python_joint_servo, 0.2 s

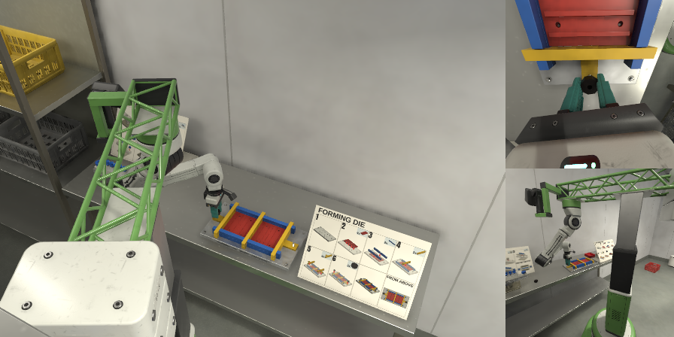R joints -57 44 118 131 -38 -103 -152, 509 -143 62, 0 0 -100, -95 30 0, 29. Torso joints 602. Base. Camera -844 -317 1475, 76 1 -65, 0 -100 -1
arm.servo_j([-0.999, 0.761, 2.066, 2.279, -0.670, -1.796, -2.654])
arm.gripper.move(0.029)
torso.move(0.602)
base.move(0.000, 0.000, 0.000)

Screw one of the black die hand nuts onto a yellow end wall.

arm.servo_j([-1.003, 0.763, 2.075, 2.271, -0.665, -1.785, -2.651])
arm.gripper.move(0.000)
